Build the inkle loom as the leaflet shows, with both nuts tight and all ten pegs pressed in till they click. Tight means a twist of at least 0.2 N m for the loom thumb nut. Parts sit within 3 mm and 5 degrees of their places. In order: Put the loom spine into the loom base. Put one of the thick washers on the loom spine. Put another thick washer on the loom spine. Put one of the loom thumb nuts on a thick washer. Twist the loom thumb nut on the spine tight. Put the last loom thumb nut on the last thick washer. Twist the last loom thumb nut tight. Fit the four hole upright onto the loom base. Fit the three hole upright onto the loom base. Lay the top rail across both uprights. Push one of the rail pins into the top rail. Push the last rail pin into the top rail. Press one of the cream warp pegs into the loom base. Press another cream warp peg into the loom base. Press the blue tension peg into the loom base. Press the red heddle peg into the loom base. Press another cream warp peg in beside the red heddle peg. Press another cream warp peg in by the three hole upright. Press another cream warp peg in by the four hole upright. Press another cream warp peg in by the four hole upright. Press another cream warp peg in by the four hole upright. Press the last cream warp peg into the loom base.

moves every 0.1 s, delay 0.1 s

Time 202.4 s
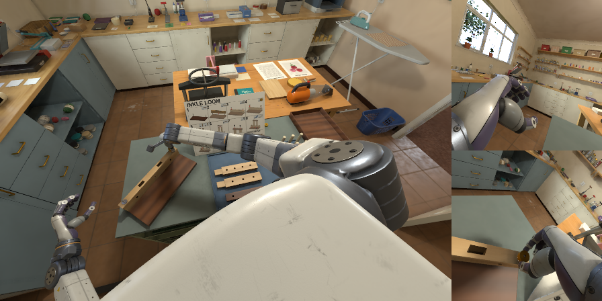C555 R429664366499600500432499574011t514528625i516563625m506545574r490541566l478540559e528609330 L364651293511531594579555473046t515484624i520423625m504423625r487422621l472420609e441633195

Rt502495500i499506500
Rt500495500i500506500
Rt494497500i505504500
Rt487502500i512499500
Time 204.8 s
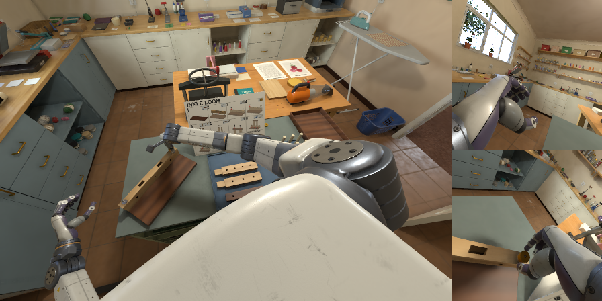C555 R429664366499600500432499574018t515524625i516570626m506545574r490541566l478540559e528609330 L364651293511531594579555473046t515484624i520423625m504423625r487422621l472420609e441633196

Rt484508499i515492500
Rt492509499i508491499
Rt501511500i500490499
Rt508512500i494489498
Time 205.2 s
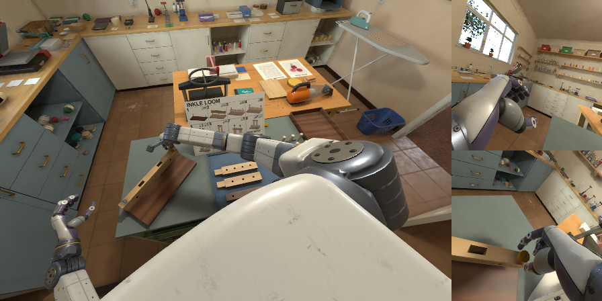C555 R429664366499600500432499574006t499532625i532561625m506545574r490541566l478540559e527609330 L364651293511531594579555473046t515484624i520423625m504423625r487422621l472420609e441633195

Rt509511499i493489497
Rt510507500i495493498
Rt510506499i494494497
Rt511506499i494494497
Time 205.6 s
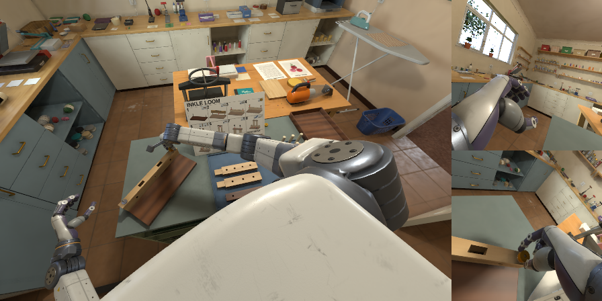C555 R429664366499600500432499574002t502534625i529559625m506545574r490541566l478540559e527610330 L364651293511531594579555473046t515484624i520423625m504423625r487422621l472420609e440633196

Rt511506498i493494497
Rt512507497i494493497
Rt511509497i493492497
Rt511510497i494491497
